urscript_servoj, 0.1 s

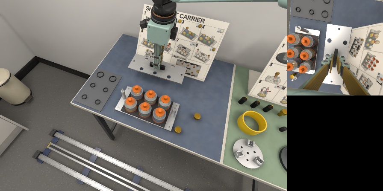R joints 33 51 62 0 66 -35, 855 -536 118, 0 0 -100, 3 -100 0, 13. Torso joints 59. Base. Camera 713 -27 680, 20 -47 -86, -92 -39 0
servoj([0.5771, 0.8936, 1.0904, 0.0033, 1.1579, -0.6115])
rq_move(236)
set_torso([0.059])
set_base([0.000, 0.000, 0.0000])

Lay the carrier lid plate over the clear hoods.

servoj([0.5619, 0.8599, 1.1035, -0.0014, 1.1823, -0.5901])
rq_move(255)
set_base([0.000, 0.000, 0.0001])
